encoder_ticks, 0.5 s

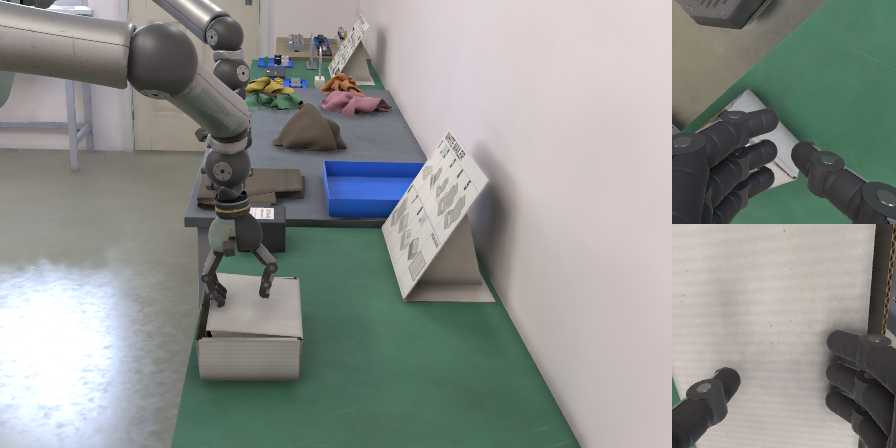R joints 86 6 -118 84 -61 -7 -12, 518 -7 110, 10 -1 -99, -99 0 -10, 58, tips 0 -39 145, 23 37 146, 0 36 146, -23 36 146. L joints 103 59 -126 107 -50 14 2, 484 268 208, 0 -34 -94, 71 66 -24, 9, tips 0 14 145, 23 -13 147, 0 -12 146, -23 -13 147. Torso joints 839. Base. Camera 568 -1405 758, 8 93 -35, 100 -7 4
3024,2116,710,2999,1356,1969,1917,58,0,-39,145,23,37,146,0,36,146,-23,36,146,3226,2720,615,3263,1477,2203,2072,9,0,14,145,23,-13,147,0,-12,146,-23,-13,147,839,0,0,2048

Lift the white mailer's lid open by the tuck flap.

3010,2110,701,2982,1370,1959,1910,61,0,-39,145,23,39,147,0,39,147,-23,40,147,3225,2716,615,3256,1476,2209,2071,9,0,14,145,23,-13,147,0,-12,146,-23,-13,147,838,0,0,2048
